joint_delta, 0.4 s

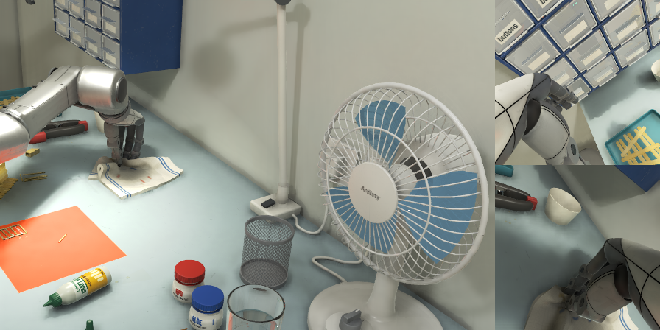R joints 46 53 -44 93 67 -55 3, 729 -275 20, 2 2 -100, 79 61 2, 0, tips 16 38 135, 27 53 135, 9 55 136, -11 51 132. L joints 64 52 -38 121 56 -102 66, 647 190 270, 0 0 -100, -100 0 0, 104, tips 9 10 133, 25 -112 135, 7 -113 135, -11 -113 131. Torso joints 605. Camera 175 -1361 618, 58 68 -44, 79 -61 9

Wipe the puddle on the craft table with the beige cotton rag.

R496519513472543505447500t505540481i492478488m497486492r500500500
